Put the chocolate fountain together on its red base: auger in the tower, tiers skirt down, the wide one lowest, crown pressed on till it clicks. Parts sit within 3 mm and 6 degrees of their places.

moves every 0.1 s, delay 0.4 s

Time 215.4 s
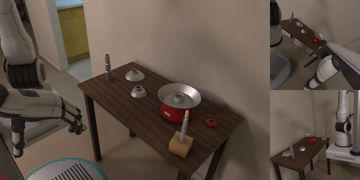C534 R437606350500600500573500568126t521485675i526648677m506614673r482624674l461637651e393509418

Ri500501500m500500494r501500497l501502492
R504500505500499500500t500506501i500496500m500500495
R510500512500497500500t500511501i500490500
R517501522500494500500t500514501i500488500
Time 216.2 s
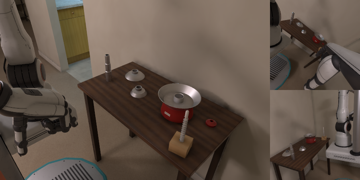C534 R439606352500600500572500569088t522491676i522637678m509562606r486557594l470555585e393509419

R527501549501490499500t500511500i500489500
R526502548501490498500t500510500i500488500
R525502548501490498500t500510500i500495500
R524503551502490498500t500509500i500495500
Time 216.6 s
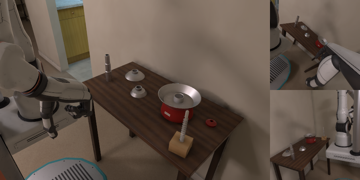C534 R452607371498600499560501580060t522510677i522620678m509562605r486557593l470555585e389510428

R523503550502491499500t500502500i500495499m500500499
R520502551502491499500t501509499i501484498m500500496r499501497l500501497
R518501552502491498500t500499500i500499500m500500501r499500500l500501500
R515501552502492498500t500509499i500494499m500500499r500500499l500500499
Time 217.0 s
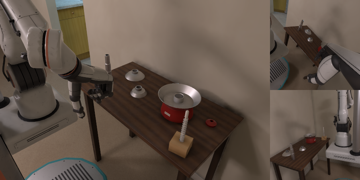C534 R463608392498600499547502588040t522523677i522608678m509562605r486557593l470555585e384510430

R514501554502492498500t499498501i499507501m500500502r500500502l500499502
R511501554502493498500m500500501
R508501554502493498500
R505502553502493498500l501500500
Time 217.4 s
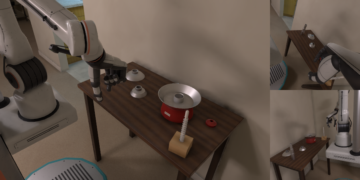C534 R470609411498600499535502594029t522529676i523598677m509562603r486557592l470556583e381510428

R504502555502493499500
R503503554502494499500
R501503554503495498500
R498503553503495499500
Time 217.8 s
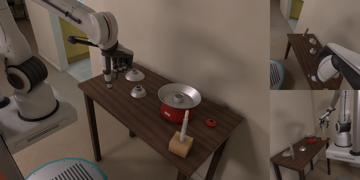C534 R476610437499600498522502597034t521528677i522605678m509562605r486557594l469555585e380510424

R495503553502495499500
R494503553502495499500
R493502553503496499500
R492502553503496499500
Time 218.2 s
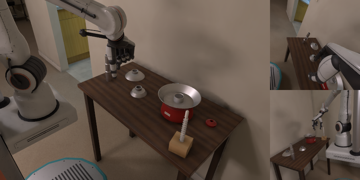C534 R477612458499600498514502599035t521528677i522605678m509562605r486557594l470555585e382510422

R489503552503496499500
R487503552502497499500
R486503552502498499500
R485502552503498499500
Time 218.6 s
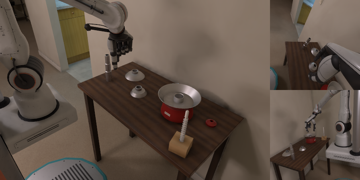C534 R473614484499600498506502600035t521528677i522605678m509562605r486557594l470555585e389509421

R482502551503498500500
R482501551503498500500
R482501552502498500500
R481502551502498500500
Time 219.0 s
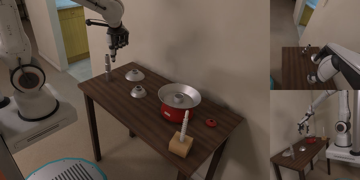C534 R469615505500600497501503600035t521528677i522605678m509562605r486557594l470555585e393509423

R481503549503498500500
R484510539
R489520527502499500500
R494523515
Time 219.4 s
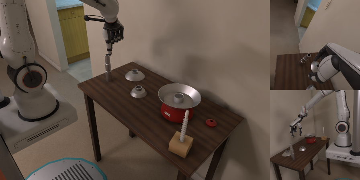C534 R461616527499600498498502600035t521528677i522605678m509562605r486557594l470555585e400510429

R498521506
R500513500
R501505498
hold
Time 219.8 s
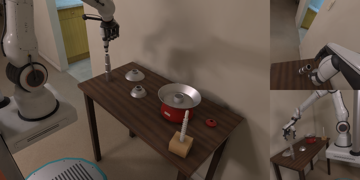C534 R454621545499600498495502600035t521528677i522605678m509562605r486557594l470555585e405512439

hold
hold
hold
hold
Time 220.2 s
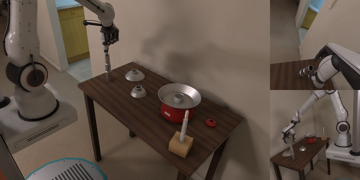C534 R453628547499600499495501600035t521528677i522605678m509562605r486557594l470555585e407513442

R500498498
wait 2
R499500498t500503500i499499500
R499505498t500507500i499495500
R499510497
